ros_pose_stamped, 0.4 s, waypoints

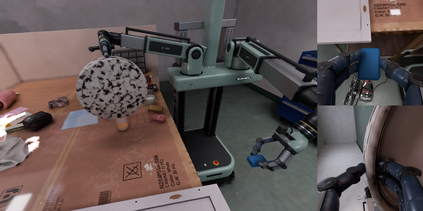R 204 -659 463, 94 13 -32, -31 -4 -95, 5, tips 0 -14 145, 12 9 143, -12 8 143. L 654 -140 163, -8 -67 -73, -99 12 0, 28, tips 0 23 145, 12 -20 146, -12 -24 146. Camera 933 -530 601, -85 12 -51, 17 98 -5
right_pose: {position: {x: 0.2042, y: -0.6588, z: 0.4632}, orientation: {x: -0.612, y: 0.533, z: -0.384, w: 0.441}}
right_gripper: {position: 0.0053}
right_thumb: {thumb_x: 0.0000, thumb_y: -0.0139, thumb_z: 0.1451}
right_index: {index_x: 0.0115, index_y: 0.0089, index_z: 0.1429}
right_middle: {middle_x: -0.0115, middle_y: 0.0080, middle_z: 0.1431}
left_pose: {position: {x: 0.6543, y: -0.1404, z: 0.1626}, orientation: {x: 0.617, y: -0.697, z: 0.242, w: 0.272}}
left_gripper: {position: 0.0278}
left_thumb: {thumb_x: 0.0000, thumb_y: 0.0228, thumb_z: 0.1449}
left_index: {index_x: 0.0115, index_y: -0.0204, index_z: 0.1459}
left_middle: {middle_x: -0.0115, middle_y: -0.0238, middle_z: 0.1461}

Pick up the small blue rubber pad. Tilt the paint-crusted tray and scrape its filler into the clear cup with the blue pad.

right_pose: {position: {x: 0.1994, y: -0.6593, z: 0.4640}, orientation: {x: -0.598, y: 0.521, z: -0.400, w: 0.459}}
right_gripper: {position: 0.0000}
right_thumb: {thumb_x: 0.0000, thumb_y: 0.0052, thumb_z: 0.1354}
right_index: {index_x: 0.0115, index_y: -0.0061, index_z: 0.1369}
right_middle: {middle_x: -0.0115, middle_y: -0.0080, middle_z: 0.1361}
left_pose: {position: {x: 0.6543, y: -0.1401, z: 0.1628}, orientation: {x: 0.617, y: -0.697, z: 0.242, w: 0.273}}
left_gripper: {position: 0.0132}
left_thumb: {thumb_x: 0.0000, thumb_y: 0.0054, thumb_z: 0.1386}
left_index: {index_x: 0.0115, index_y: -0.0099, index_z: 0.1427}
left_middle: {middle_x: -0.0115, middle_y: -0.0023, middle_z: 0.1375}
